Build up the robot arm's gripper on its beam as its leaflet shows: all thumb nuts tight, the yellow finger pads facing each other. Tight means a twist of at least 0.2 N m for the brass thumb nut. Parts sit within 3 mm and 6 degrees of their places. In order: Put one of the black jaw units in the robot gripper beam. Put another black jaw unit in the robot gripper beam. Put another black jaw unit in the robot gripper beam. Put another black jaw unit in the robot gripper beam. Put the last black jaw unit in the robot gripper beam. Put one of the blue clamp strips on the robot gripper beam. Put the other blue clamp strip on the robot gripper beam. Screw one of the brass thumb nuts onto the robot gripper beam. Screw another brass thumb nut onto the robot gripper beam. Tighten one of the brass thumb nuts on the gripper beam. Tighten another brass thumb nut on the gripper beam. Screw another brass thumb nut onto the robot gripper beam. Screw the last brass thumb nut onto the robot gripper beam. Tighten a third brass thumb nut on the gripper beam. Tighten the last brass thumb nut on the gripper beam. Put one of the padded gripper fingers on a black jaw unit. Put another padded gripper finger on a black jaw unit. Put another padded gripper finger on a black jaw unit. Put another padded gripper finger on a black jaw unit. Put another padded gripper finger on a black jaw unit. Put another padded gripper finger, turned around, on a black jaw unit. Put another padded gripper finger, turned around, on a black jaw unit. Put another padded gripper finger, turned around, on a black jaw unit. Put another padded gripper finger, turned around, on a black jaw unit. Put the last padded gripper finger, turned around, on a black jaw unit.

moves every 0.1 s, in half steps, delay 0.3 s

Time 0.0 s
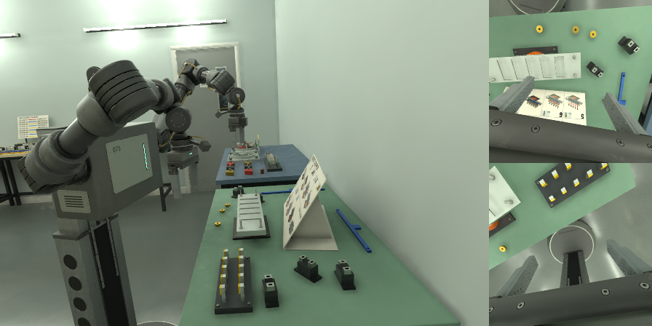C513 R453567455500600500472500404110e441493396 L491553568500600500528500596110e441467605

hold
R500496500 L500496500
R500488500e500488500 L500488500e500488500
R500476500e500476500 L500474500e500474500
R500464500e500464500 L500462500e500462500
R498454499e498456501 L498454501e498458499
R499446498e496450499 L498446501e495454497
R500450500e498454501 L499450498e498454499
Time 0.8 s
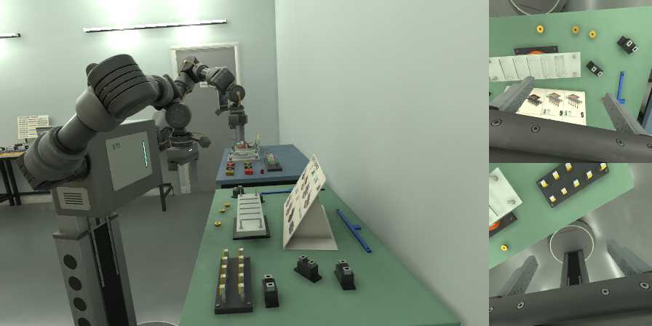C513 R453563455500600500472500404110e441490396 L492549568500600500528501596110e441464605

R500456500e500458500 L499458498e502458499
R500458500e500458500 L500460500e502458499
R500458500e500458500 L500458500e500458500
R498456501e500456500 L500456500e500456500
R498456501e500456500 L498456501e500456500
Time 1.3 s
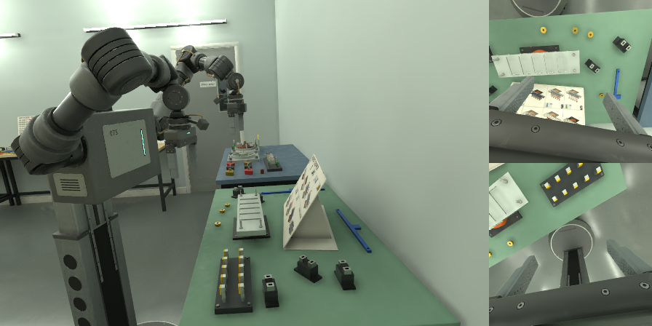C513 R453550455500600500472500404110e440479396 L491537567500600500528500596110e440453605

R500460500e500458500 L498458501e500458500
R500460500e500458500 L500458500e500458500
R500460500e500460500 L502460499e502458499
R500458500e502460499 L500460500e502458499
R500456500e500458500 L500456500e500458500
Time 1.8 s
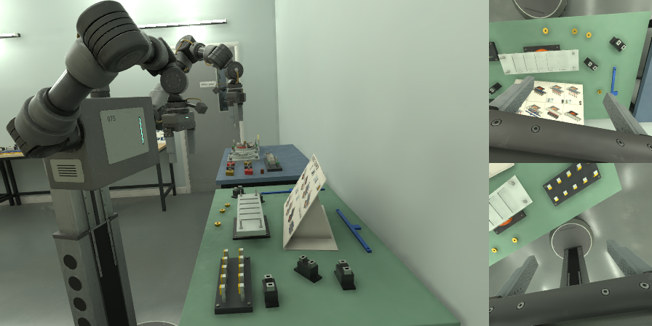C513 R453539455500600500472500404110e440467396 L491525568500600500528500596110e440441605

R500456500e500456500 L500456500e500458500
R498458501e500458500 L499458498e500458500
R499462498e502460499 L498462499e502460501
R499468498e504464499 L500468500e505462503
R500480500e504474499 L500478500e505472503
